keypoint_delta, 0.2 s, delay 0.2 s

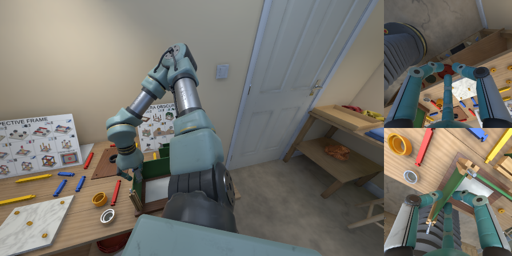R -234 476 321, -4 100 -5, 96 6 27, 21, tips 0 -20 147, 15 10 146, -15 9 146. L -578 440 -75, 0 100 0, -97 0 -24, 20, tips 0 18 147, 15 -9 146, -15 -9 146. Base. Head -80 35. Camera 621, 0 57 82, 100 0 0

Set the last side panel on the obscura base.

R500486500496499498505500501t500500500i502501500m497501500 L500500500496500498504500500t500500500i500500500m500500500 B500500500
